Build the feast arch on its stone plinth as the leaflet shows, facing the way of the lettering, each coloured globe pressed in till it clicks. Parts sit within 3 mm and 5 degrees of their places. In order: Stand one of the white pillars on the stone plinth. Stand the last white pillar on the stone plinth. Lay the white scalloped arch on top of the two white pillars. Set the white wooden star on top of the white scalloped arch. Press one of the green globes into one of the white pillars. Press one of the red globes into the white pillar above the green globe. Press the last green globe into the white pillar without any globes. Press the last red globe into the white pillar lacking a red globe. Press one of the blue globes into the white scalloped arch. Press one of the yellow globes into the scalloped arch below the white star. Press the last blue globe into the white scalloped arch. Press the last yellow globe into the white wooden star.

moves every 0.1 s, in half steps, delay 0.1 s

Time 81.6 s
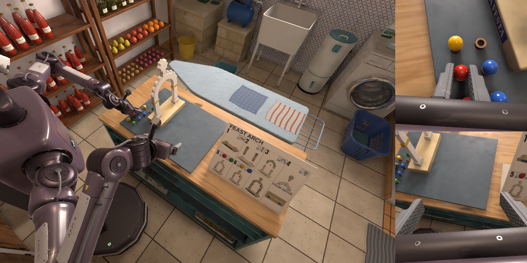C554 R478652347522571567595500469110e439628234 L421735455549577541564500423020e318657460

L498470500
L498466500
L498466500
L498474500
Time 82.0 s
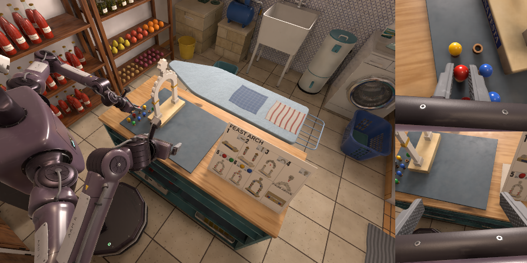C554 R478652347522571567595500469110e439628234 L421728456549576541564500423020e318655461

L498488500
hold
hold
hold
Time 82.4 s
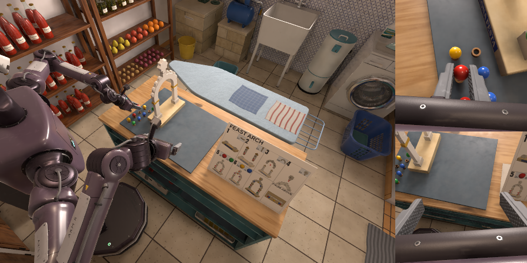C554 R478652347522571567595500469110e439628234 L421726456549577541564500423020e318655461

L504494498494500494500
L510490497487498487500
L514488497481496479500
L518486497478494475500
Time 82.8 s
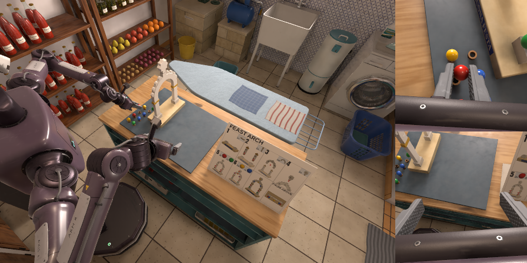C554 R478652347522571567595500469110e439628234 L423724455555575535565487425020e314654460

L518482497476496474500
L518480499476496472500
L518480499476496470500
L516480499476496470500
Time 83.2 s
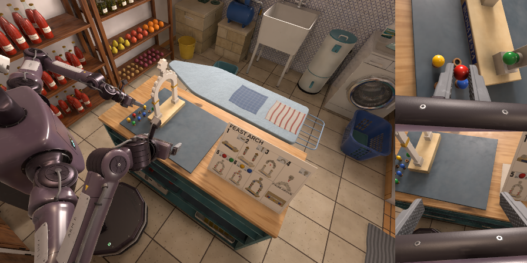C554 R478652347522571567595500469110e439628234 L427721455567569526563464431020e309652458

L514480497478498469500
L514480497478498469500
L512480499478496469500
L510480499480496469500
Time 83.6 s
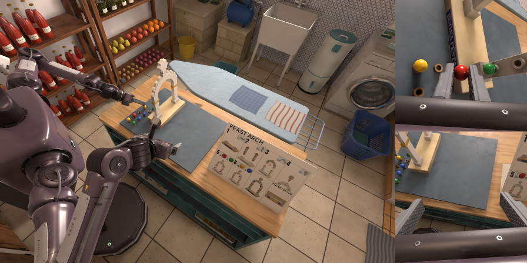C554 R478652347522571567595500469110e439628234 L431716455583554516552436443020e303650456

L510480497480498469500
L510480497480498467500
L508480497482498467500
L506482496482498467500
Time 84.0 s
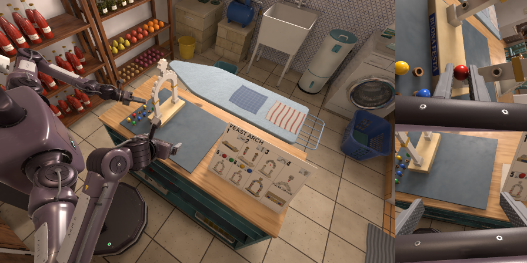C554 R478652347522571567595500469110e439628234 L434712455593534511535418455020e302652455

L508480493482500467500
L508482493484500467500
L508484493484498467500e526530506
L509484491484498465500
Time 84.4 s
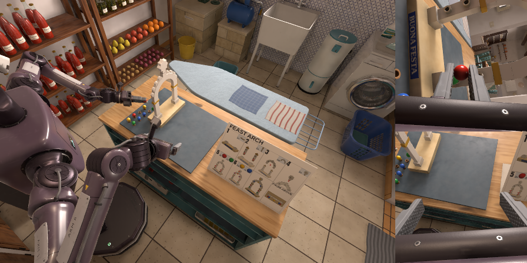C554 R478652347522571567595500469110e439629234 L435709454599511508513407467020e306657456

L513484491486500465500
L511490487486500467500
L515492485488498473500
L521494483493498480500
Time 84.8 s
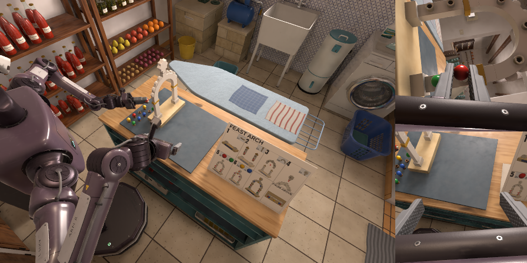C554 R478652347522571567595500469110e439629234 L439706451599488508490403477020e313667456

L527494478497500488500
L528496476
L519500485
hold
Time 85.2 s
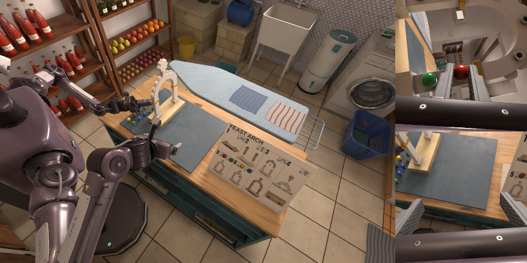C554 R478652347522571567595500469110e439629234 L445706447598483509485403479020e318673455

R496498498 L498498500
hold
hold
hold
L504498496
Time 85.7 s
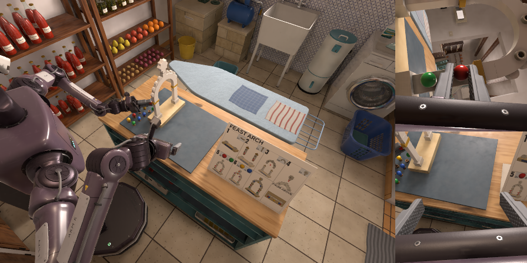C554 R478652347522571567595500469110e439629234 L445706447598483509485403478020e318673455

L508498493500502500500
L508498493
L508498493
L506498494
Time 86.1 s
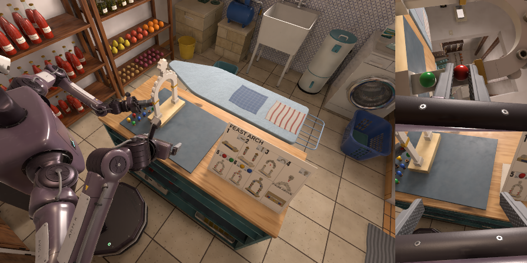C554 R478652347522571567595500469110e439629234 L446706446598483508485403479020e319673455

L504498494
L504498496500500502500
L502498496502500504500
L502498496504500506500
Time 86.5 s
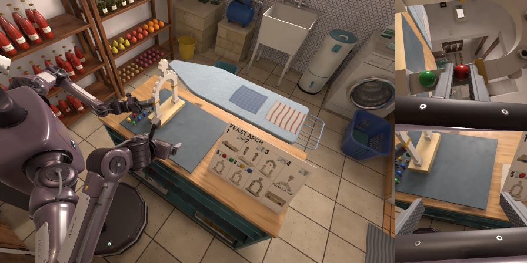C554 R478652347522571567595500469110e439629234 L448706445598484508486403479020e320674455

L504498496504500506500
L504498494
L504498494
hold
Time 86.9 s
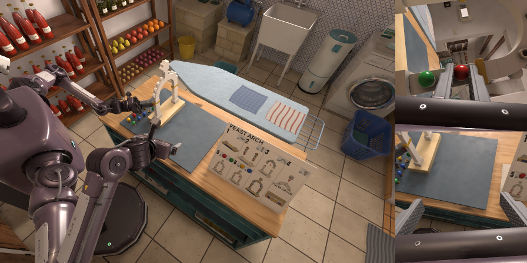C554 R478652347522571567595500469110e439629234 L448705445599487508489404476020e320673456

hold
hold
L498500498498502498500
L494500500496502494500
L496502500496500494500
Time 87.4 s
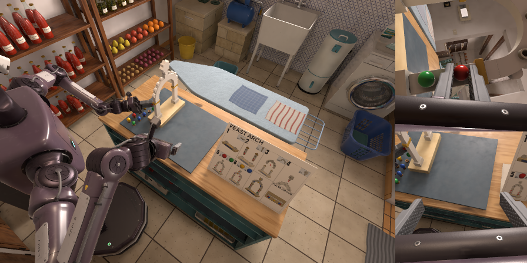C554 R478652347522571567595500469110e439629234 L448705445599485508488403477020e320673455

L498500498496500494500
L496500498
L496500498498502496500
L498500498498502496500
